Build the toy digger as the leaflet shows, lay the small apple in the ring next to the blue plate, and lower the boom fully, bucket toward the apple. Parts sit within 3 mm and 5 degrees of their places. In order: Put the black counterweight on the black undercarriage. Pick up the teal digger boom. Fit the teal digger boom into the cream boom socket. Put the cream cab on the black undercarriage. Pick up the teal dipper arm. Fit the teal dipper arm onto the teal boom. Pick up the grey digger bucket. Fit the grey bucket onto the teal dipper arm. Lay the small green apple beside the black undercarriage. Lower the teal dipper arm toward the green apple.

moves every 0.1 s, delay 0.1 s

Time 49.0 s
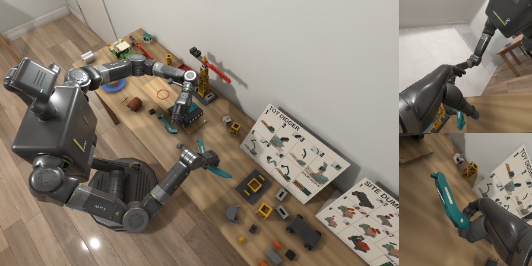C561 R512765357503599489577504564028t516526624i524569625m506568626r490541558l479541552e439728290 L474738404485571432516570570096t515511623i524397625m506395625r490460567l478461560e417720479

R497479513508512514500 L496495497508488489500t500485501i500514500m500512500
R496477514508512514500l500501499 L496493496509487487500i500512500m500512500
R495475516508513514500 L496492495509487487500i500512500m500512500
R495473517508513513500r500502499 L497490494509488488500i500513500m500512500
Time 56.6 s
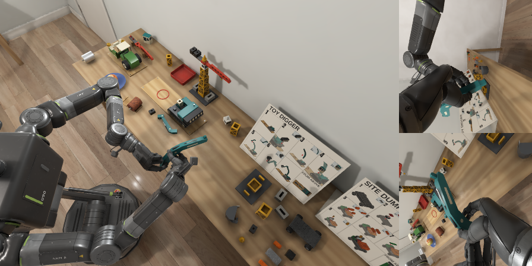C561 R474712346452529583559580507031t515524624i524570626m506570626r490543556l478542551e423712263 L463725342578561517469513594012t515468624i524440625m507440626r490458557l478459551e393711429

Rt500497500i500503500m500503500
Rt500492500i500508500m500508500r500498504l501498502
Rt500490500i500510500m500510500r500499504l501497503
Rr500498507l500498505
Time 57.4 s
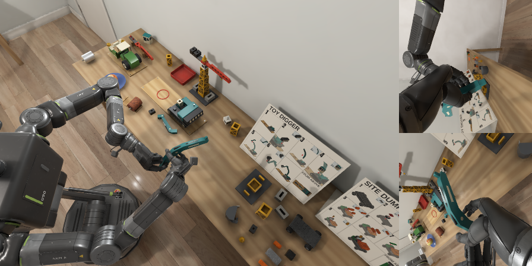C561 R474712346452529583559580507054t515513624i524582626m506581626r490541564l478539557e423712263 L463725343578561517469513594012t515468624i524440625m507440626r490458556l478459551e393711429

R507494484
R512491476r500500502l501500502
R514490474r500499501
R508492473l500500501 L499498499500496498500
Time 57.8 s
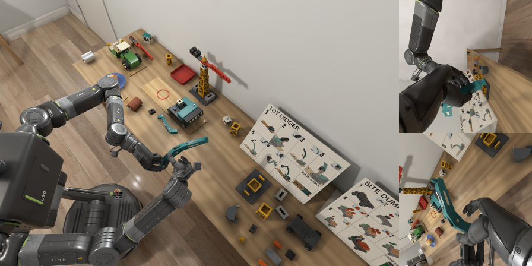C561 R479709338452529583559580507054t515512624i524582626m506581626r490541566l479539559e424708260 L463725342578561517469513594012t515468624i524440625m507440626r490458556l478459551e393711429

R498496472 L499498500500489496500
R485502469499500498500e496514467 L499496500500484494500
R471507467496499495500e491520456 L500493502500481493500
R462511468493498491500e488522454 L500489505500481493500
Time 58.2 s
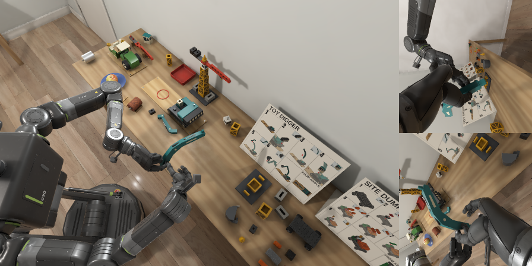C561 R474710327453532582562578505054t515512624i524582626m506581626r490540566l479539559e422713248 L463724344577555532453516587012t515468624i524440625m507440626r490458556l478459551e397715424

R459512472491496487500 L500487509500481493500
R461511478489496484500 L501484513501480494500
R465510484489496483500 L502481517501480494500
R467510489489496483500 L502479520501480495500
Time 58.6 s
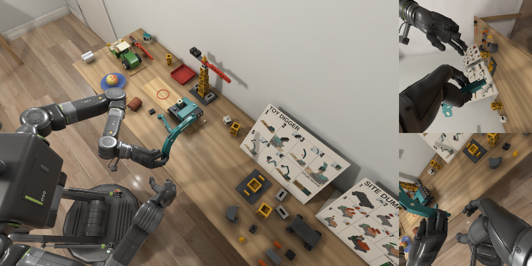C561 R459715317459553574577564497054t515512624i524582626m506581626r490540566l479539559e417720233 L464718349570549552433521571012t515468624i524440625m507440626r490458556l478459551e402717417

R468511492490496483500 L503479524501480495500e511490490
R469512496491496483500 L503480527502480496500
R470512500491496483500 L504482531502480497500
R471513505492495483500 L504485535502480498500
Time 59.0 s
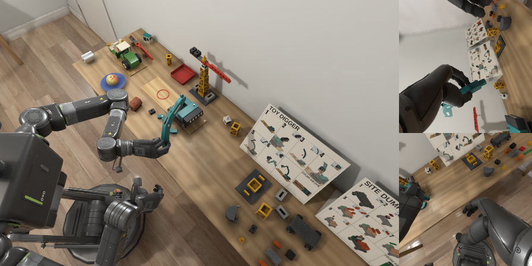C561 R447721315470571564590543494054t515512624i524582626m506581626r490540566l479539559e413722226 L465710361556545570417525550012t515468624i524440625m507440626r490458556l478459551e406714414

R472514510492495482500 L505488539502480498500
R473516515493496481500 L505490544502480498500
R474517521494496481500 L506493548502480499500
R476517525496496481500 L506496552502480500500e492492515
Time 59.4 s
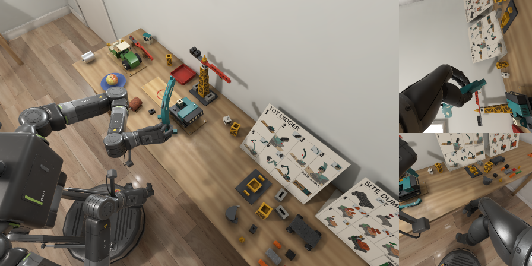C561 R437729320487583555598518496054t515512624i524582626m506581626r490540566l479539559e411726227 L467706379535542584407526526012t515468624i524440625m507440626r490458556l478459551e405711417

R478517529497495481500 L506500554503481501500
R481517531497495481500 L506502556503481502500t500479493r500499500
R484516530498495481500 L507504555502481502500
R488514526500494480500 L507507554502481503500
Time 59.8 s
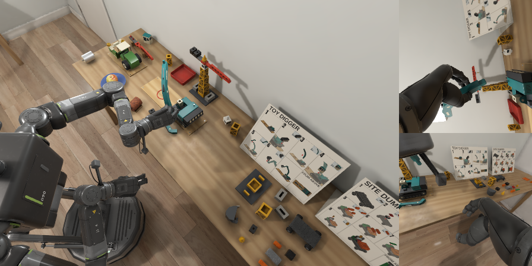C561 R431736332506586550600491503054t515512624i524582626m506581626r490540566l479539559e412731236 L469707402509540591403523500012t515468624i524440625m507440626r490457556l478459551e401709422

R492511521501494481500 L507510550502481503500e494497507
R497509517502493481500e492513503 L506512547502481504500
R502507514503493481500e491512496 L506514544502481505500
R507506509504493481500e490509489 L506518540502482506500
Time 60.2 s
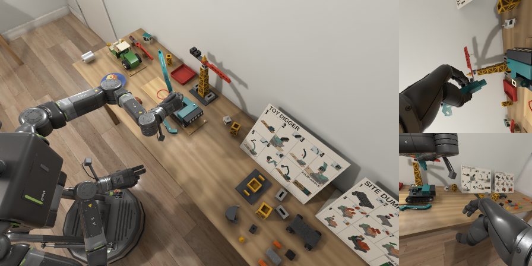C561 R430740340524581553593465512054t515512624i524582626m506581626r490540566l479539559e409736238 L471713423482537591405517474012t515468624i524440625m507440626r490457556l478459551e400709424

R511502506505493482500e491504484 L506519535502482506500
R515501502506492483500e491502480 L505521531501482507500
R519498499507491483500e490501477 L504524528501482508500
R522497497508491483500e489500476 L504526525501483508500
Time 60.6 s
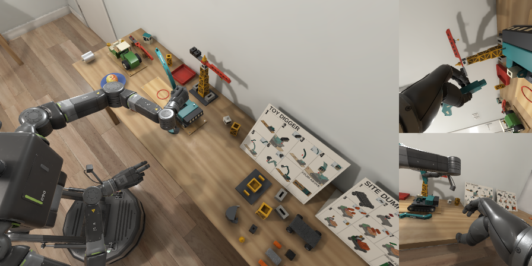C561 R437740343537569562579442518054t515512624i524582626m506581626r490540566l479539559e406737230 L472722437455533583414508450012t515468624i524441625m507440626r490457556l478459551e404710419

R522496495508491483500 L504527522501484508500
R522496494508491485500 L503527519501486507500
R523495494508491487500 L502527514500491505500
R518496496506493491500 L501523509500496503500
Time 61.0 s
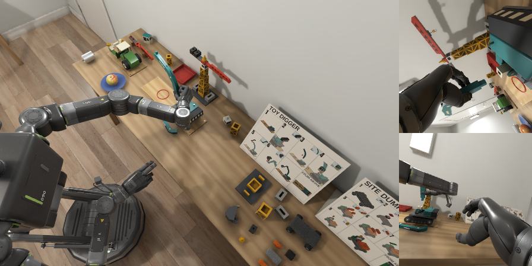C561 R446738341541554574562424520054t515512624i524582626m506581626r490540566l479539559e401738223 L473733445436526572425501434012t515468624i524441625m507440626r490457556l478459551e410712409

R508498497503497495500 L500518504500499501500
R501498499502499498500 L500511501
hold
L499500499
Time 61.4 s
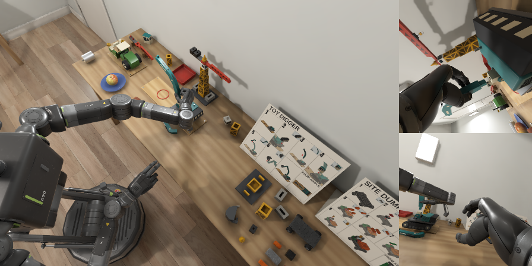C561 R449738341541550576558421520054t515512624i524582626m506581626r490540566l479539559e398740222 L473739446435526571426500433012t515468624i524441625m507440626r490457556l478459551e410714406

hold
hold
hold
hold
L500501500502501500500t502479492
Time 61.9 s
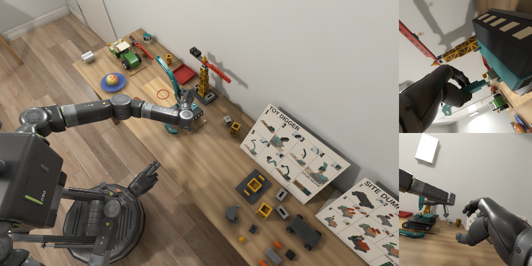C561 R449738341541549577558421520054t515512624i524582626m506581626r490540566l479539559e398740222 L473739446435526572426500433012t515468624i524441625m507440626r490457556l478459551e410714406

L502504501504501500500
L501506501504501500500
L500504500
L499502499
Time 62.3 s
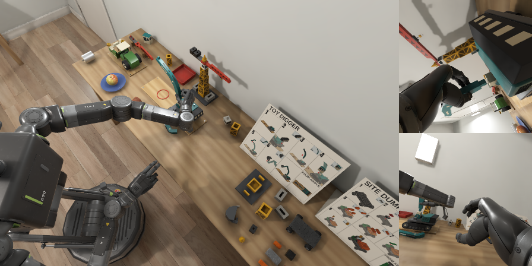C561 R449738341541550577558421520054t515512624i524582626m506581626r490540566l479539559e398740222 L474741447436523573425503434012t515468624i524440625m507440626r490457556l478459551e410716405

L499502499
L499503499
L499503499
L499501499
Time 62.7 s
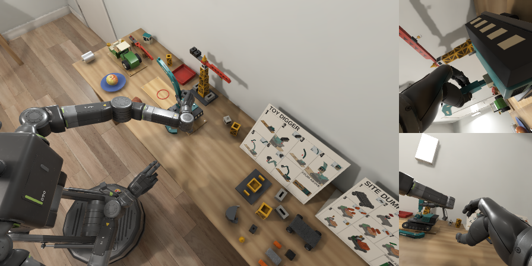C561 R449738341541549577558421520054t515512624i524582626m506581626r490540566l479539559e399740222 L474743447436523573425503434012t515468624i524441625m507440626r490457556l478459551e411716404

hold
hold
L499504499
L499509499
L499511499
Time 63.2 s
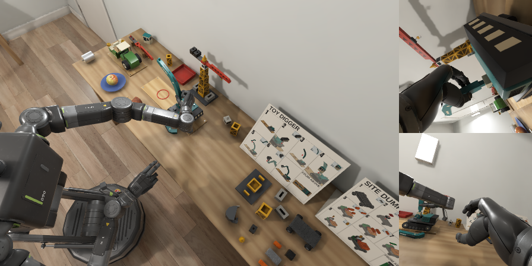C561 R449738341541549577558421520054t515512624i524582626m506581626r490540566l479539559e398740222 L474745446436523573425503434012t515468624i524441625m507440626r490457556l478459551e411717403

L499508500
L499507499
L499508499
L499507500
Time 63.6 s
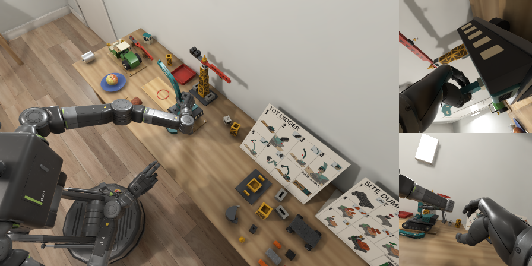C561 R449738341541549577558421519054t515512624i524582626m506581626r490540566l479539559e398740222 L474747446436522574425504434012t513468624i524441625m506440626r490457556l478459551e411718401

L499505500t506479493
L498499500
L498493500499500500500t508479493
L499491500
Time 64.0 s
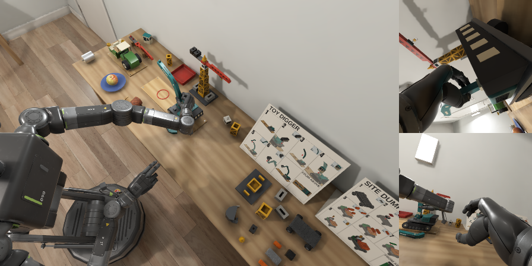C561 R449738341541549577558421519054t515512624i524582626m506581626r490540566l479539559e399740222 L474747446436523574425503434012t512468624i524441625m507440626r490457556l478459551e411718402

L499489500
hold
hold
hold
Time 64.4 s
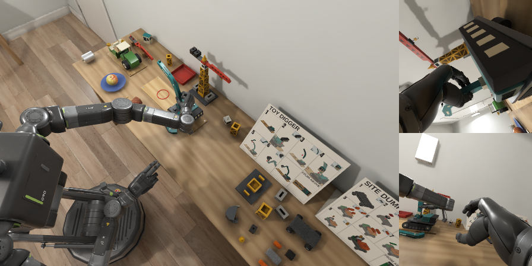C561 R449738341541550577558421520054t515512624i524582626m506581626r490540566l479539559e399740222 L474746447436523573425502434013t518469624i524441625m507441626r490457556l478459551e411718403

L499497499
L499499499t499483495i499507498m499509496
Lt499494499i500502500m500503499
Lt500501500i500499500m500499500
Li500498500m500499500
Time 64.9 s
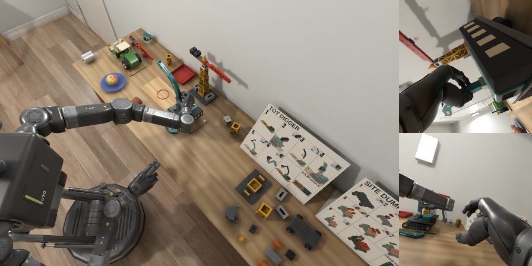C561 R449738341541549577558421520054t515512624i524582626m506581626r490540566l479539559e398740222 L474746447436523573425503434014t518470625i524441626m507441626r490457556l478459551e411718403

L498499499t500501500i500498500m500498500
Lt500502500i500497500m500498500
Lt500505500i500494500m500493500r500501501l500501501
Lt498510499i500489499m500488499r500500503l501502503
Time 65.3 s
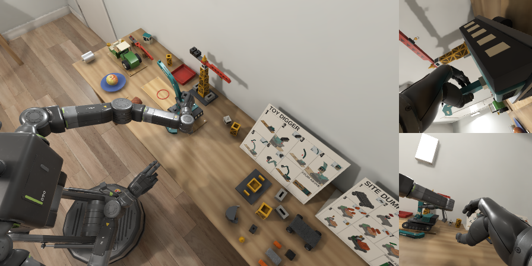C561 R449738341541549577558421520054t515512624i524582626m506581626r490540566l479539559e398740222 L474746447436523573425503434021t518473625i524437626m507437626r490457556l478459551e411718403

Li500489500m500488500r500502506l501502505
Lt498505500m500493500r500501503
L499499499r500503504
Lt499500500r500502503l500500502
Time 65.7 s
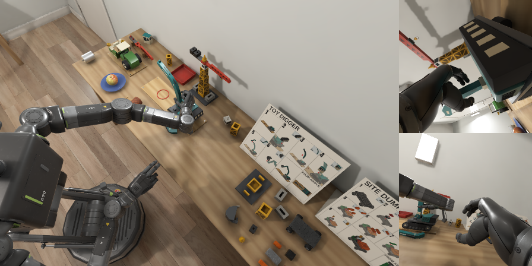C561 R449738341541549577558421520054t515512624i524582626m506581626r490540566l479539559e398740222 L474746447436523573425503434040t516481624i524426625m507426626r490459561l479461556e411718403

Lt499500500
Lr500500502l500500502
Lr500500502
Lr500499502l501500502
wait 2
L505495488
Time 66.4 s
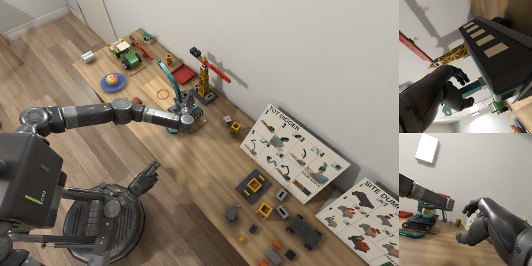C561 R449738341541549577558421520054t515512624i524582626m506581626r490540566l479539559e399740222 L474746447436523573425503434040t515481624i524426625m507426626r490460566l479461559e411718403

L508492477
L503491468497504499500
L492492468494507498500
L484493473493508498500t500504500i499495500m499495500
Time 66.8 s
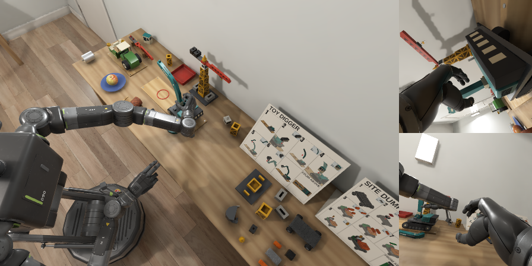C561 R449738341541549577558421519054t515512624i524582626m506581626r490540566l479539559e399740222 L476744437439525575423502436040t515481624i524426625m507426626r490460566l479461559e410718403

L483495482494506498500t500510500i499490500m499490500e487502523
L484497489495504499500t500515500i500485500m500485499e488501519
L485497491496504499500t500514500i500486500m500486499e489504515
L488498487496506500500e487517507
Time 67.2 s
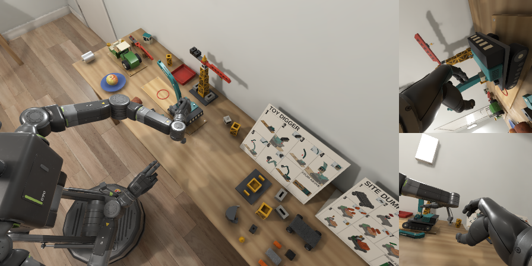C561 R449738341541549577558421520054t515512624i524582626m506581626r490540566l479539559e399740222 L470743430446533578418499443063t515492625i524414626m506414625r490460566l479461559e405720412

L489498486496506499500m500496500e484537494
L479496493494505499500t500502500e475547493
L465493502492508498500e464538510
L456488511490511498500e456520530
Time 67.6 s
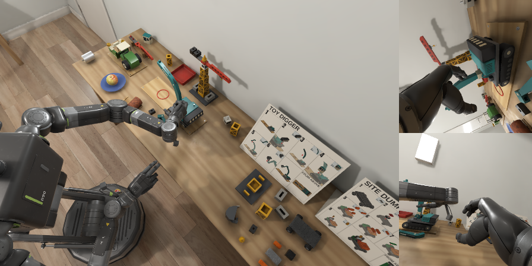C561 R449738341541549577558421520054t515512624i524582626m506581626r490540566l479539559e399740222 L464742427454540579413496451076t515499625i524408626m506408625r490460566l479461559e394735413

L454485521489513498500
L456484531489513498500
L460484539491512498500
L464484543492511499500
